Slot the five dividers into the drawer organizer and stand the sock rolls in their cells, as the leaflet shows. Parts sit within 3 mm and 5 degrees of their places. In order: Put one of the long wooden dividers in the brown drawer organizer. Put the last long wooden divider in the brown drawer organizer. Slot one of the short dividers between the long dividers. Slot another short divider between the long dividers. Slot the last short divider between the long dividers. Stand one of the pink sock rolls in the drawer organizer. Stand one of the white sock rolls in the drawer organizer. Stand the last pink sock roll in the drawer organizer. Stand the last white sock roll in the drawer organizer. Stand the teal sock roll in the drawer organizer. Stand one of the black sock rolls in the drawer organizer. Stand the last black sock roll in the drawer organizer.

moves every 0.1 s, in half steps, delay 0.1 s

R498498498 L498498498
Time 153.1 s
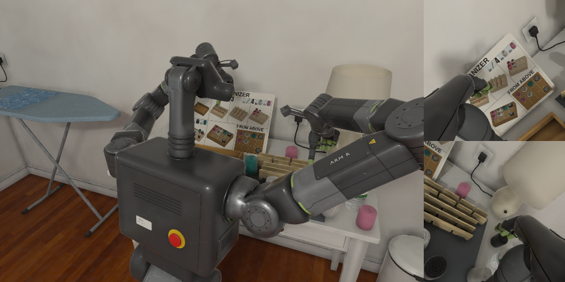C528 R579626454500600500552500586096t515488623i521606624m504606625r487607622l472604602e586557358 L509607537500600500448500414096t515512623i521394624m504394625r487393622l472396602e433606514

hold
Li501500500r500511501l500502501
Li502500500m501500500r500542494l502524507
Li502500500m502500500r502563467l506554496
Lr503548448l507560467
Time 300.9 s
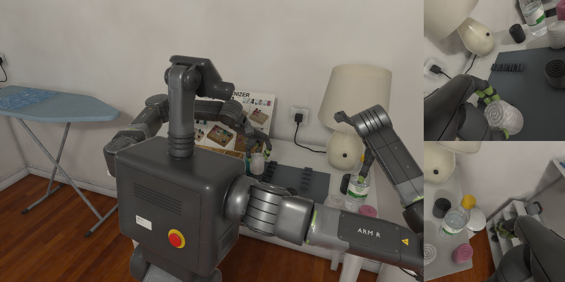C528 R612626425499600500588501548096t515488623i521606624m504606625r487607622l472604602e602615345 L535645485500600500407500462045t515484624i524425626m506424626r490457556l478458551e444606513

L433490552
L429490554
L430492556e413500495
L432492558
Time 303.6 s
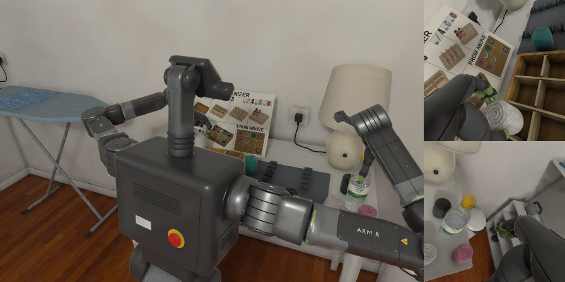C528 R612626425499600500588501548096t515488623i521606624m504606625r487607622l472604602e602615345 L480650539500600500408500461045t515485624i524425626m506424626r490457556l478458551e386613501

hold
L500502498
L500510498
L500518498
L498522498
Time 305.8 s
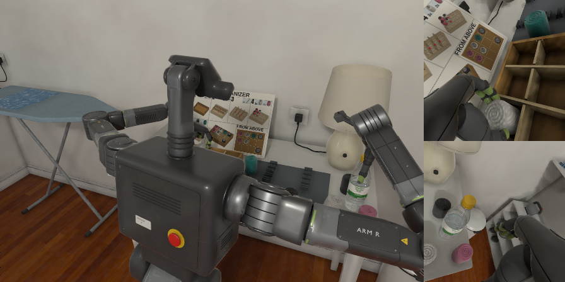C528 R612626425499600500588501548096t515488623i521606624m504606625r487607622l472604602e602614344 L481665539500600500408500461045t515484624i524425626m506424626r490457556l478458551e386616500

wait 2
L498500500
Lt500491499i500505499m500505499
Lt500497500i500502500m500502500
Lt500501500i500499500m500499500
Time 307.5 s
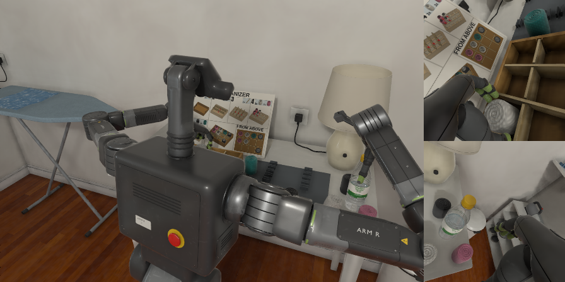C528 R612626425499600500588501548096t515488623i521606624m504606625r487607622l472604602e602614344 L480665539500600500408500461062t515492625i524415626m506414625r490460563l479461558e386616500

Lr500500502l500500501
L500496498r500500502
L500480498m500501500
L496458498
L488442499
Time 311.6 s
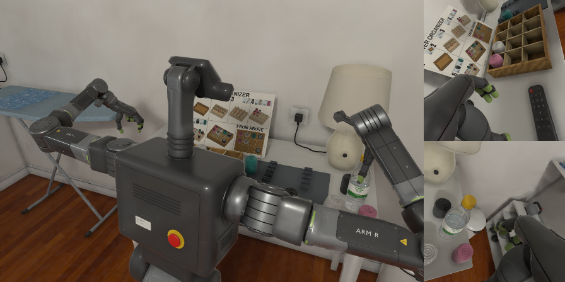C528 R612625425500600500588500548096t515488623i523605624m505606625r487563614l474577609e602615345 L403642542500600500401500485061t515491625i524415626m506415626r490460566l479461560e357609469

Rl502489465
Rl500501484
Rr500500498
R504506502t500505501i500491501m500494500
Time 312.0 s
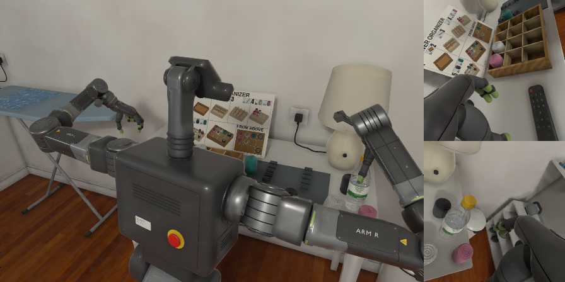C528 R612625425500600500588500548096t515488623i524605624m506606625r490540567l479539562e602615345 L403642542500600500401501485061t515491625i524415626m506415626r490460566l479461560e357609469

R509518505t500511501i500486501m500489500l500500499
R515536510t500508501i500494500m500488500
R522552514t500506500i500496500m500495500
R522562516t500501500i500499500m501500500
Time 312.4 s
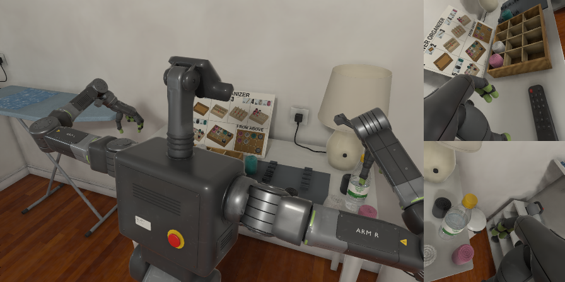C528 R614629426500600500588500548083t515497624i524594625m506596625r490540567l478539560e602615344 L403642542500600500401501485061t515491625i524415626m506415626r490460566l479461560e357609469

R520564516t500508501i499495500m500497500r500500499l501500499
R517564512t500503500i500499500m500498500l501500500
R515564510t500506500i500498500m500497500l500500499
R511562509t500499500i500501500m500499500l500501500
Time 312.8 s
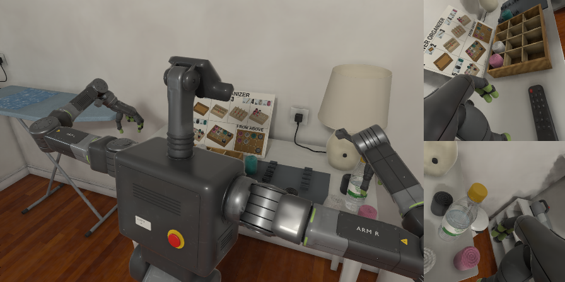C528 R618643430499600500588501548074t515503625i523591625m506593625r490540566l479539559e601615341 L403642542500600500401501485061t515491625i524415626m506415626r490460566l479461560e357609469

R509558507l500500501
R507548505t500498500l500500501
R504536502
R500520502
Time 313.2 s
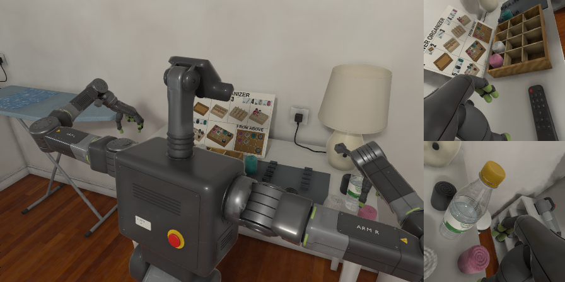C528 R620655431499600500588501548074t515502625i524591625m506592625r490540566l479539560e600616340 L403642542500600500401500485061t515491625i524415626m506415626r490460566l479461560e357609469

R500508500
hold
hold
hold
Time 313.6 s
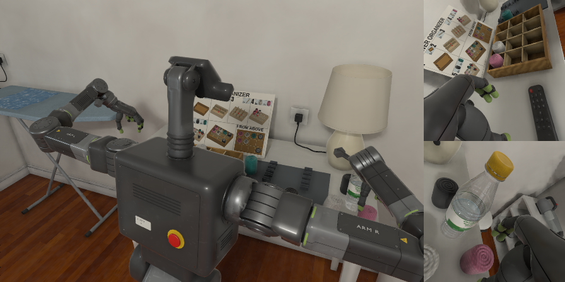C528 R620658431500600500588500548074t515502625i524591625m506592625r490540566l479539560e600616340 L403642542500600500401500485061t515491625i524415626m506415626r490460566l479461560e357609469

hold
hold
R504500500
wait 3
R502508502
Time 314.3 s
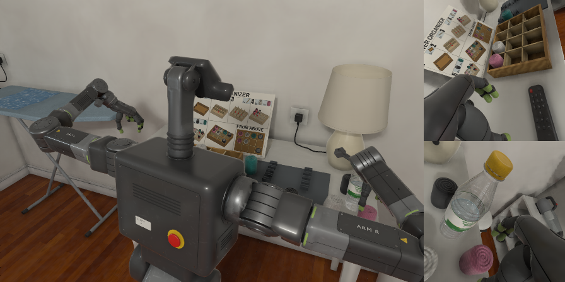C528 R620658431500600500588500548074t515502625i524591625m506592625r490540566l479539560e600616340 L403642542500600500401500485061t515491625i524415626m506415626r490460566l479461560e357609469

R502516502
R502522502
R502522500
R502522500
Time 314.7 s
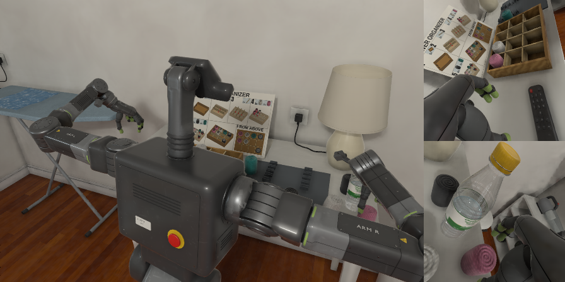C528 R621662432499600500588501548074t515502625i524592625m506592625r490540566l479539560e600617340 L403642542500600500401500485061t515491625i524415626m506415626r490460566l479461560e357609469

R502520500
R502520500
R502520498500498498500
hold
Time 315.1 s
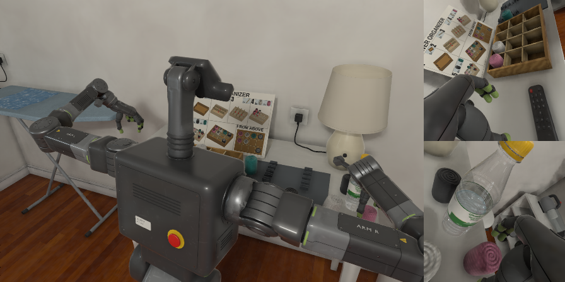C528 R621667432500600500588500548074t515502625i524592625m506592625r490540566l479539560e600618340 L403642542500600500401500485061t515491625i524415626m506415626r490460566l479461560e357609469

R500502500500500500500
hold
hold
Rt500501500i500497500m500497500
Rt500507500i500492500m500492500
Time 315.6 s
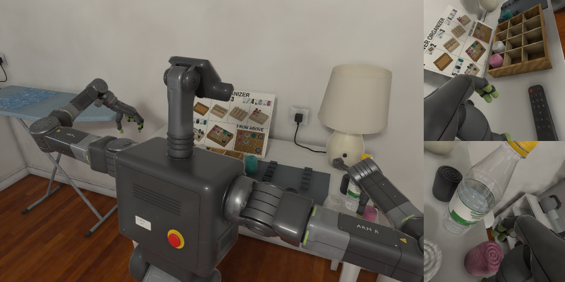C528 R621667432500600500587500549074t515502625i524591625m506592625r490540566l479539560e600618340 L403642542500600500401500485061t515491625i524415626m506415626r490460566l479461560e357609469

Rt500510500i500488500m500488500
Rt500510500i500488500m500488500
Rt500510500i500490500m500490500
Rt500509500i500495500m500495500
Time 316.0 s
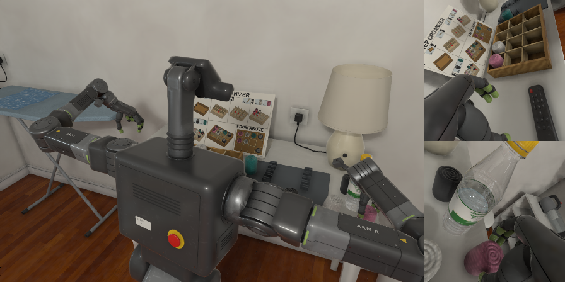C528 R621667432500600500587500548050t515512625i523578625m506578625r490540566l479539560e600618340 L403642542500600500401500485061t515491625i524415626m506415626r490460566l479461560e357609469

Rt500500499i500499500m500499500l500500499
Rt500503499i500497499m500498499r500500499l500500498
Rt501508499i499495499m500496499r500500497l501500497
Rt501510499m500496499
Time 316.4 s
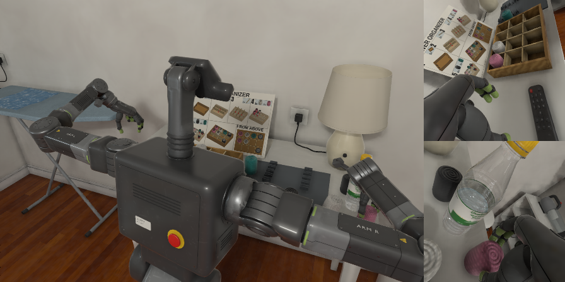C528 R621667432500600500587500548047t515514624i524576625m506575625r490540565l478539559e600618340 L403642542500600500401500485061t515491625i524415626m506415626r490460566l479461560e357609469

Rt501512499i500493499m500494499r500500497l501501497
Rr500500497
Ri500492499r500500497l500500498
Rr500500497l500500498
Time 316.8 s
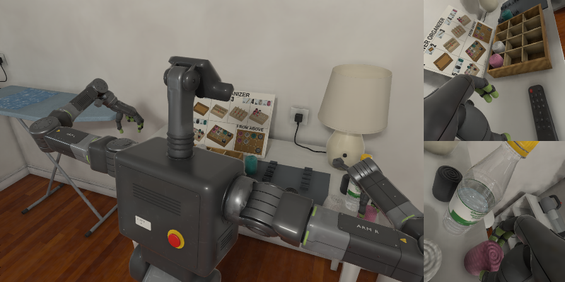C528 R621667432500600500587500548045t515515624i524575625m506574625r490540561l479540555e600618340 L403642542500600500401500485061t515491625i524415626m506415626r490460566l479461560e357609469

Rt501512499l500500498
Rr500501498l500501498
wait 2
R500480498r499501498l500501499
R500458496
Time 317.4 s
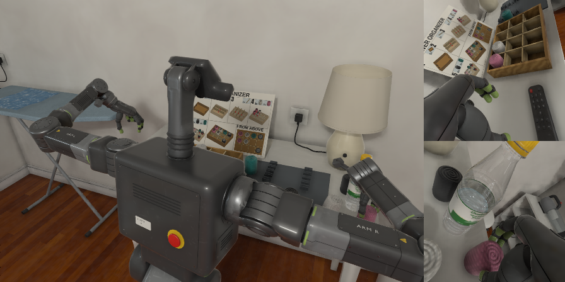C528 R621667432500600500587500548045t515514625i524575625m506574625r491541558l479541552e600618340 L403642542500600500401500485061t515491625i524415626m506415626r490460566l479461560e357609469

R493432495
R487416491r500502499l500500499
R477410488
R464418488500498500500
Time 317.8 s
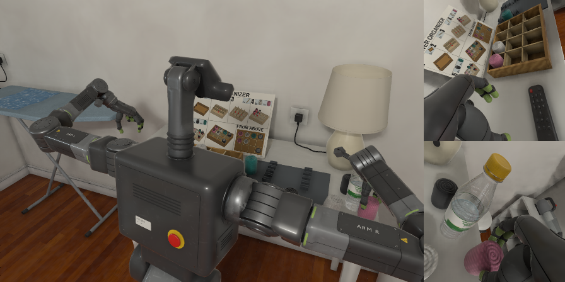C528 R620655431500600500587500548045t515514625i524575625m506574625r490542556l478542551e600615340 L403642542500600500401500485061t515491625i524415626m506415626r490460566l479461560e357609469

R454446499500490500500e503496508
R447470512500482502500
R435486527500476502500
R420492539500472502500
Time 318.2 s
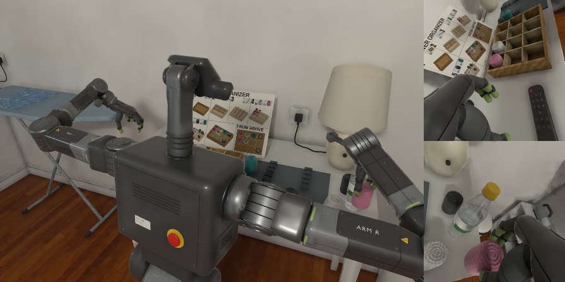C528 R610642431500600500584500554045t515514625i524575625m506574625r490543556l478542551e601615341 L403642542500600500401501485061t515491625i524415626m506415626r490460566l479461560e357608469

R415494547500472500500
R413496550498472500500
R417498549498472502500
R423498547500472502500e509524582
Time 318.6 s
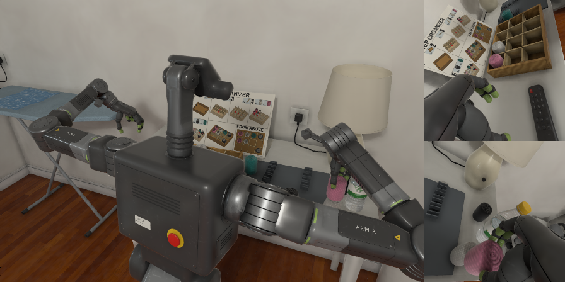C528 R592641440500600500571500570045t515514625i524575625m506574625r490543556l478542551e604626357 L403642542500600500401500485061t515491625i524415626m506415626r490460566l479461560e357608469

R425498546500472500500e506504574
R427496548500472500500e506490572 Le500506502
R429496550502470502500e502488572
R429500552500470502500
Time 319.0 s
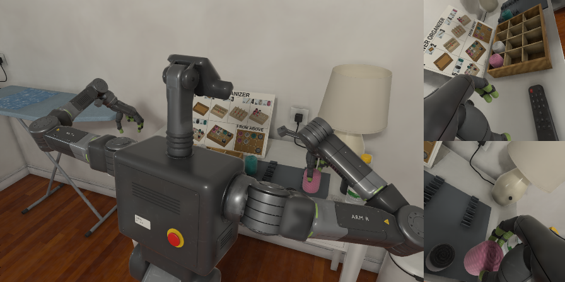C528 R576641451500600499555500583045t515514625i524575625m506574625r490543556l478542551e606627374 L403642542500600500401501485061t515491625i524415626m506415626r490460566l479461560e357608469

R429498554500472502500
R429496554502472500500
R431498552502472500500
R431498550500472502500
